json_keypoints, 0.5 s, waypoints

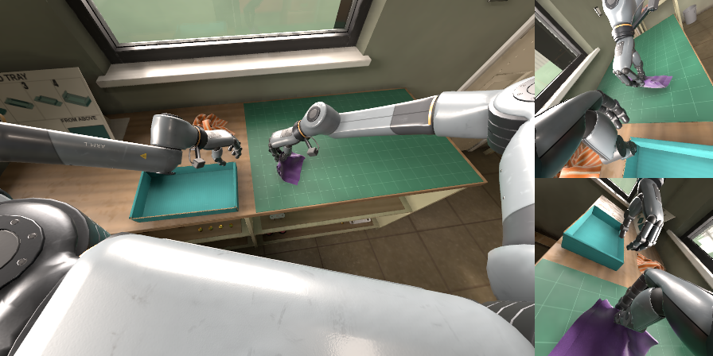R 514 39 879, 0 1 -100, 7 100 1, 0, tips 17 34 125, 24 50 125, 6 51 126, -13 48 121. L 450 202 923, 4 -3 -100, -79 61 -5, 34, tips 17 -21 124, 26 -72 125, 6 -72 125, -15 -72 121. Base. Head 10 60. Camera 116 12 1416, 49 9 -87, 17 -98 0
{"right": {"points": [514.0, 38.0, 999.1, 513.4, 29.2, 879.0, 514.8, 49.1, 879.2], "thumb": [16.8, 34.1, 124.6], "index": [23.8, 50.4, 124.8], "middle": [5.6, 50.8, 126.2], "ring": [-12.6, 47.6, 121.2]}, "left": {"points": [445.8, 205.7, 1043.3, 428.8, 218.3, 922.2, 471.3, 185.5, 924.7], "thumb": [16.8, -21.4, 123.6], "index": [25.8, -71.7, 124.5], "middle": [5.6, -71.6, 124.8], "ring": [-14.8, -71.7, 120.6]}, "base": [0.0, 0.0, 0.000], "head": [0.175, 1.048]}

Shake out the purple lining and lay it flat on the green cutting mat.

{"right": {"points": [513.6, 24.2, 1028.6, 512.9, 15.3, 908.5, 514.2, 35.3, 908.7], "thumb": [18.8, 53.6, 118.6], "index": [22.8, 41.8, 120.9], "middle": [5.6, 43.1, 122.1], "ring": [-13.1, 47.4, 121.2]}, "left": {"points": [445.8, 204.2, 1043.4, 428.6, 218.0, 922.3, 471.5, 184.3, 924.7], "thumb": [17.0, -21.5, 123.6], "index": [25.4, -72.5, 124.5], "ring": [-15.2, -71.8, 120.6]}, "base": [0.1, 0.0, 0.000], "head": [0.172, 1.046]}
